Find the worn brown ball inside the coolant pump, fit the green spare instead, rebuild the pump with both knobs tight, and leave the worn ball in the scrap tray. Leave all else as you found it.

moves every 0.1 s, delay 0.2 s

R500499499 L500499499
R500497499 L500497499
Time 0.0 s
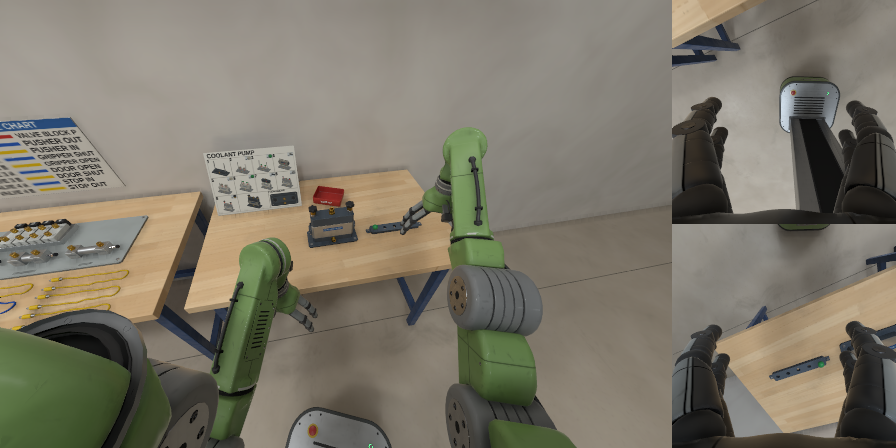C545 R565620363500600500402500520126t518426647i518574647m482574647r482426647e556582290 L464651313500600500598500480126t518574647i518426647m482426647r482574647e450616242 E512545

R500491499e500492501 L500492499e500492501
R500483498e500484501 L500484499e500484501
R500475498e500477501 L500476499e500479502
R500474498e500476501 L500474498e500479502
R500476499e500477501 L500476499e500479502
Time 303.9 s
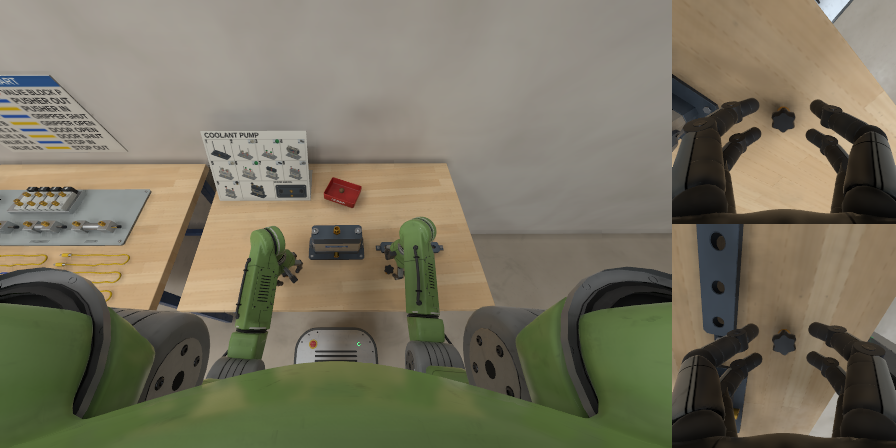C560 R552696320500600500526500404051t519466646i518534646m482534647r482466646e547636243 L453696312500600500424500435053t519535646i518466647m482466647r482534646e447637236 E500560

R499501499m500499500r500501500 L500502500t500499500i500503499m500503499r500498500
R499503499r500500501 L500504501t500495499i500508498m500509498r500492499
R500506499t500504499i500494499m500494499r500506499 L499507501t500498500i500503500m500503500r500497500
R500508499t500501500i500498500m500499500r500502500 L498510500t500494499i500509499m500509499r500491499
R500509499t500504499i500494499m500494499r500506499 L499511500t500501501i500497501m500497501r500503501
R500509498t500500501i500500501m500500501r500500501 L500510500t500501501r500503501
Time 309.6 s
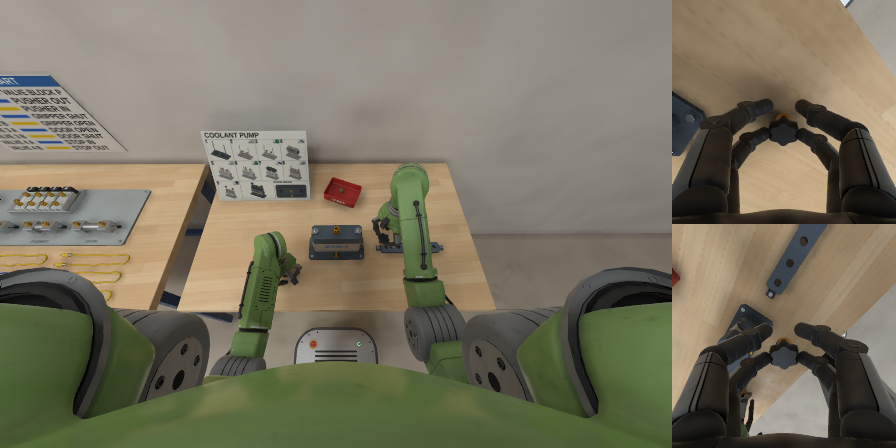C560 R538659334501600500561500421022t519481647i518519646m482523647r482477647e545621261 L452705313500600500424500435021t519519646i518481646m482477648r482523647e447639237 E500560

R476495517500493500500m500476491r500524491 Lm500525490r500475490
R478499516500494501500 Lm500526490
R482502514500495501500m500475490r500525490 Lr500474490
R486503510501496500500r500526490 Lm500527489
R490502506501497500500m500474490 Lm500528489r500473489
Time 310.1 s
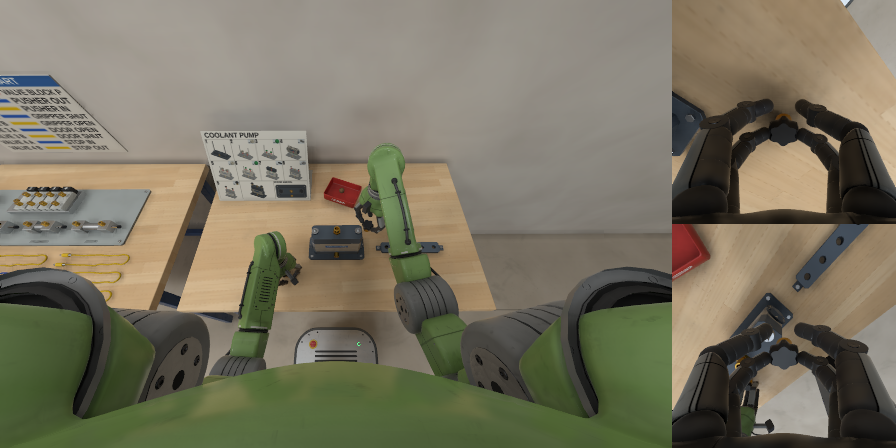C560 R525656344501600499571499430022t519481647i518519646m482523647r482477647e541617272 L452705313500600500424500435021t519519646i518481646m482477647r482523647e448639236 E500560

R493501504501498501500m500474489r500527489 Lr500472489
Rm500473489r500528489 Lm500529488
Lr500471488
R500499499m500472488r500529488 Lm500530487
Rm500471488 Lm500531487r500470488
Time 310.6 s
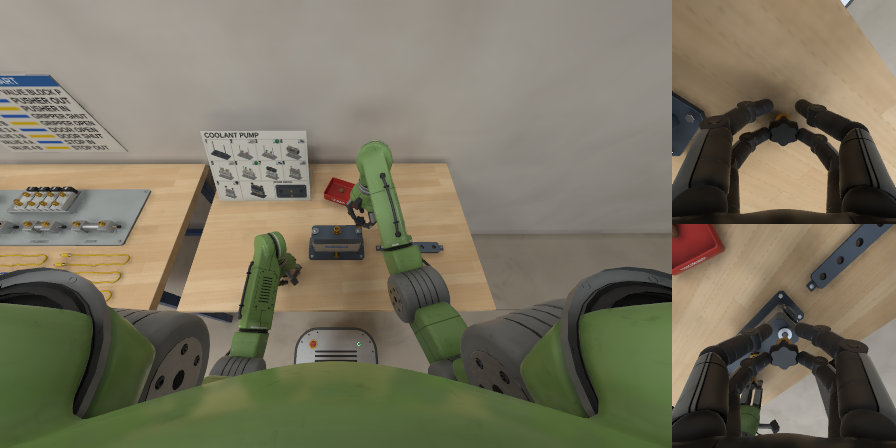C560 R520657347500600500574500433022t519481647i518519646m482522647r482477647e539617276 L452705313500600500424500435021t519519646i518481646m482477647r482523647e448639236 E500560

Rr500530487 Lr500470487
R500500498m500470487r500531487 Lm500532486r500469487
R501502497
R501504497m500469487r500532486 Lm500533485r500468486
R500505498m500469486 Lr500467486
R500505499m500468486r500533485 Lm500534484
R500505499 Lr500466485
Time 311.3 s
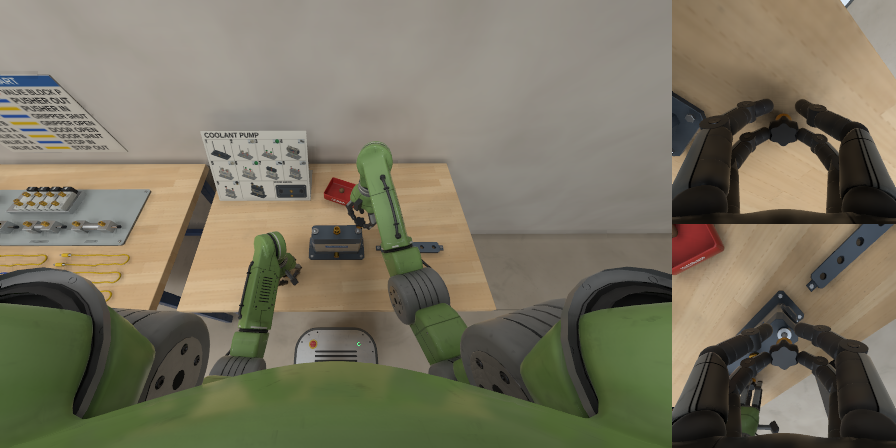C560 R520658347500600500574500433022t519481647i518519646m482522647r482477647e539618276 L452705313500600500424500435021t519519646i518481646m482477647r482522647e448639236 E500560

R500504499m500467485r500534485 Lm500535484
R500503499r500535484
Rm500466484 Lm500536483r500465484
Lr500464484
Rm500465484r500536483 Lm500537482
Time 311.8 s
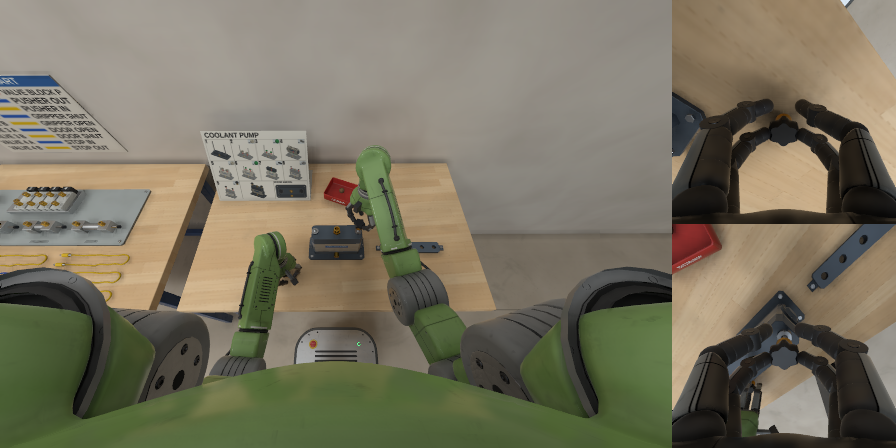C560 R520661347500600500574500433022t519481647i518519646m482522647r482477647e539620275 L452705313500600500424500435021t519519646i518481646m482477647r482523647e448639236 E500560

Rm500465483 Lr500463483
Rm500464483r500537482 Lm500538482
R500500498
Rm500463482r500538482 Lm500538481r500462482
R500501498
R500502499m500462481r500538481
R500502499
R500502499
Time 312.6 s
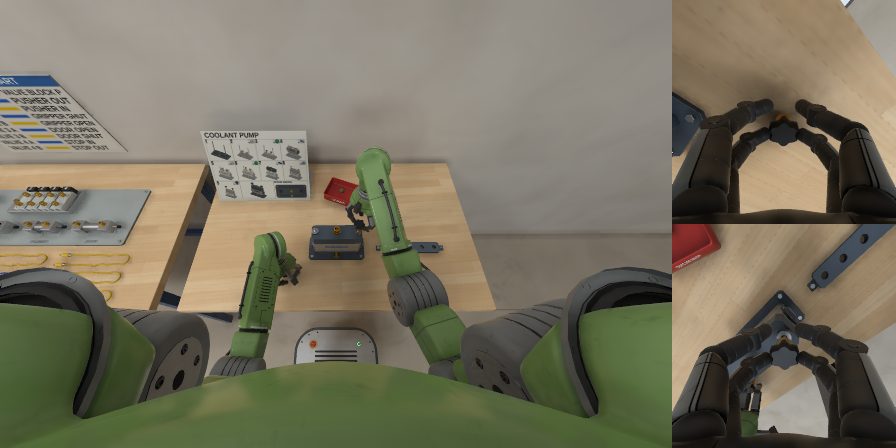C560 R520661347500600500574500433022t519481647i518519646m482522647r482478647e539620275 L452705313500600500424500435021t519519646i518481646m482478647r482522647e448639236 E500560

R500503499
R500503499 Lr500462481
R500502499
R500502499m500462480r500538480 Lm500538480
R500502499
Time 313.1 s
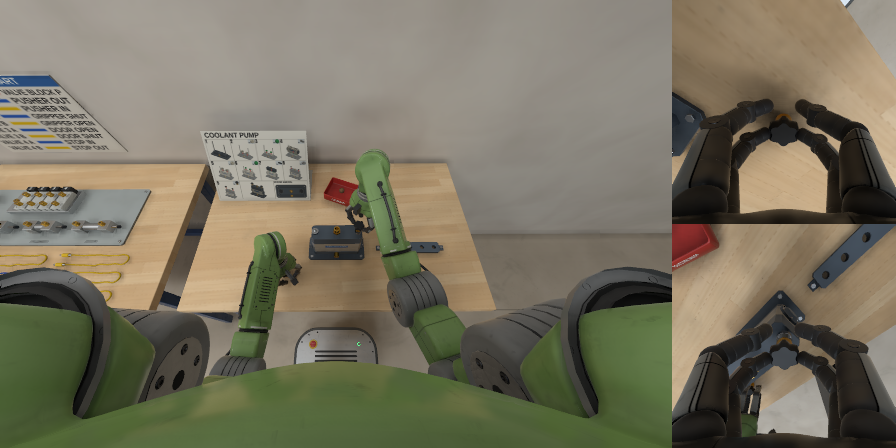C560 R520663347500600500574500433022t519481647i518519646m482522647r482478647e539621275 L452705313500600500424500435021t519519646i518481646m482478647r482522647e448639236 E500560

hold
R500500499
hold
Lr500462480
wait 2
R500500499
R501501499
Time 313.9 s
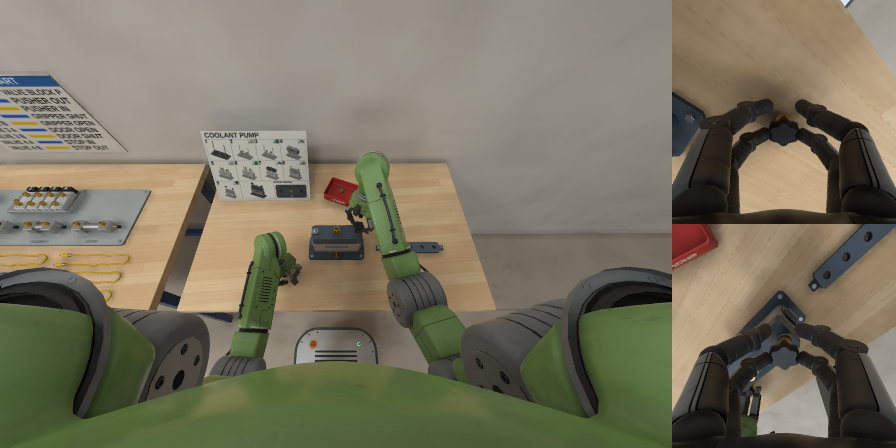C560 R520664347500600500574500433022t519481647i518519646m482522647r482478647e539622275 L452705313500600500424500435021t519519646i518481646m482478647r482522647e448639236 E500560

R501501499
R500501498
hold
hold
R501501499500504500500
R502501498500510500500
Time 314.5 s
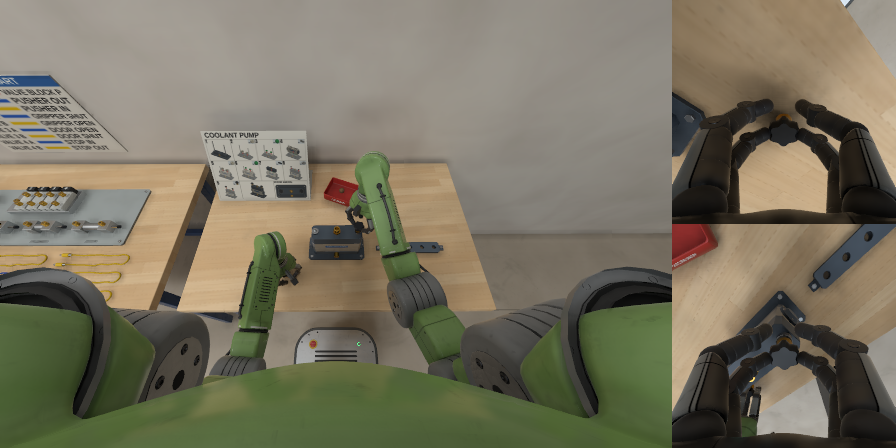C560 R520664347500600500574500433022t519481647i518519646m482522647r482478647e539622274 L452705313500600500424500435021t519519646i518481646m482478647r482522647e448639236 E500560

R502501497500517500500
R503500496500523500500
R503501495500530500500
R503501495500533499500
R502501494500534499500
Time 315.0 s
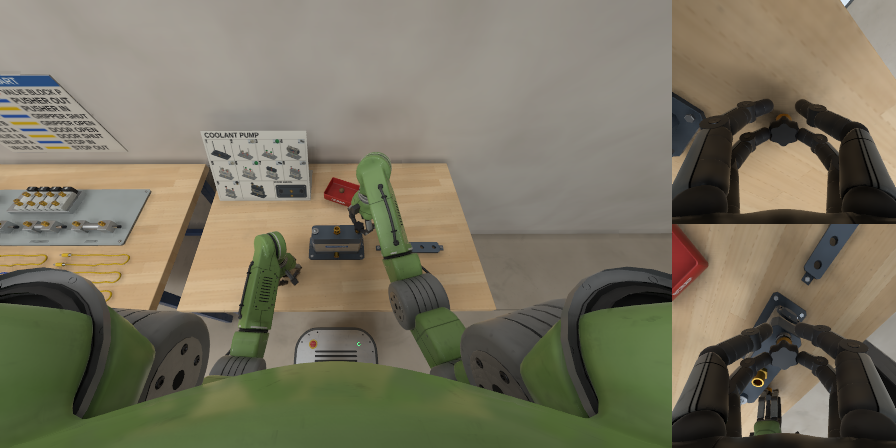C560 R521664346500600500553500415022t519481647i518519646m482522647r482477647e540621273 L452705313500600500424500435021t519519646i518481646m482478647r482522647e448639236 E500560

R502501494500535500500
R501501494500535500500e501498495
R501501494500535500500
R500501494499535500500m500462481
R500501494499535500500
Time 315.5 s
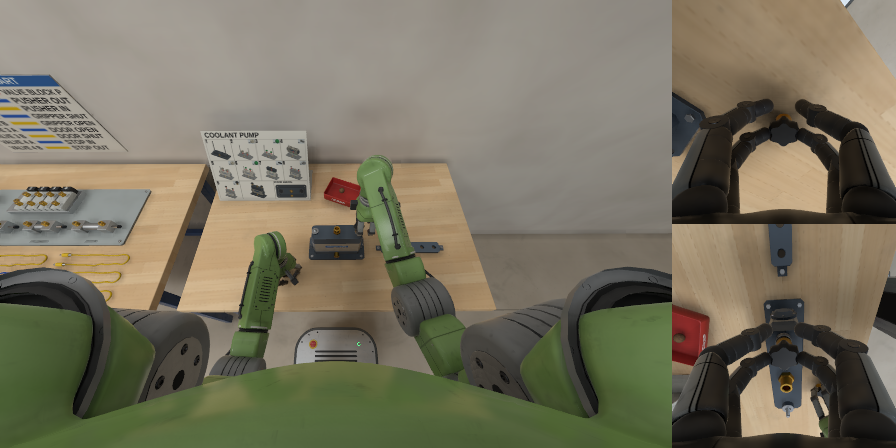C560 R521664343500600500492500400022t519481647i518519646m482522647r482477647e540619271 L452705313500600500424500435021t519519646i518481646m482478647r482522647e448639236 E500560

R499501494500535500500
R498502494500535500500
R497502495499534500500
R497501495499534499500
R496502496500535499500
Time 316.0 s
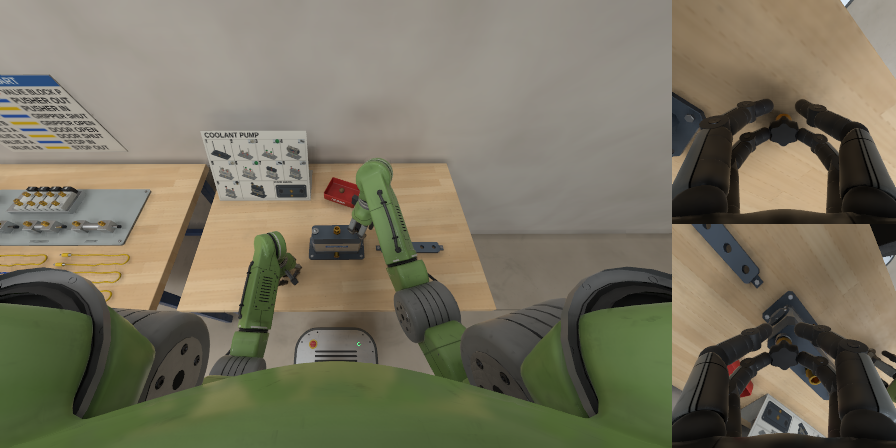C560 R520665341499600500433500425022t519481647i518519646m482522647r482478647e541616268 L452705313500600500424500435021t519519646i518481646m482478647r482522647e448639236 E500560

R496503496500535500500
R496502496500535500500e500498499
R496502497499535500500e499502500
R495502497499534500500
R495502498499534500500
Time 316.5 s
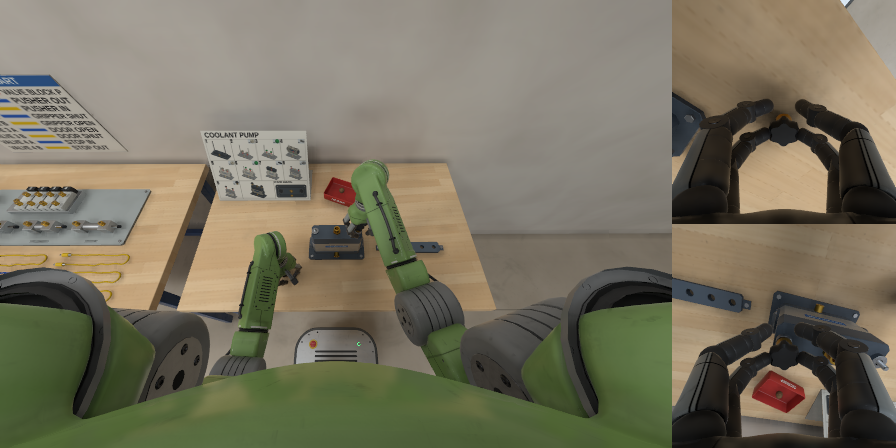C560 R518664340500600500402500480022t519481647i518519646m482522647r482478647e540613267 L452704313500600500424500435021t519519646i518481646m482478647r482522647e448639237 E500560

R494502499500535500500e498502502
R494502500500535500500 Le500497500
R495502500500535501500e498500503
R495502501499535501500e498503504
R495501501499534501500 Le500499499
